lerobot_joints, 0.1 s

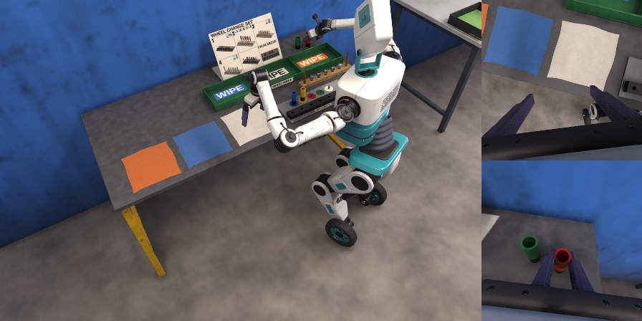R joints 103 55 -116 75 -117 46 58, 695 -483 870, 66 -26 -71, -37 -93 0, 29. L joints 120 76 -88 105 -80 108 -149, 414 410 1019, 21 0 -98, 0 -100 0, 128. Torso joints 255. Base. Camera -493 1416 2264, 47 -46 -76, -76 -64 -8
{"right_j1.pos": 103.2, "right_j2.pos": 55.1, "right_j3.pos": -116.1, "right_j4.pos": 75.4, "right_j5.pos": -116.5, "right_j6.pos": 46.1, "right_j7.pos": 58.2, "right_grip.pos": 23, "left_j1.pos": 120.2, "left_j2.pos": 76.2, "left_j3.pos": -88.2, "left_j4.pos": 105.1, "left_j5.pos": -80.3, "left_j6.pos": 107.6, "left_j7.pos": -149.4, "left_grip.pos": 100, "t1.pos": 255.1, "forward.pos": 0.0, "left.pos": 0.0, "turn_left.pos": 0.0}

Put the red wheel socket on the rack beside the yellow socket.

{"right_j1.pos": 103.2, "right_j2.pos": 55.1, "right_j3.pos": -116.1, "right_j4.pos": 75.4, "right_j5.pos": -116.5, "right_j6.pos": 46.1, "right_j7.pos": 58.2, "right_grip.pos": 0, "left_j1.pos": 120.2, "left_j2.pos": 76.2, "left_j3.pos": -88.2, "left_j4.pos": 105.1, "left_j5.pos": -80.3, "left_j6.pos": 107.6, "left_j7.pos": -149.4, "left_grip.pos": 100, "t1.pos": 255.1, "forward.pos": -0.1, "left.pos": -0.1, "turn_left.pos": 0.0}
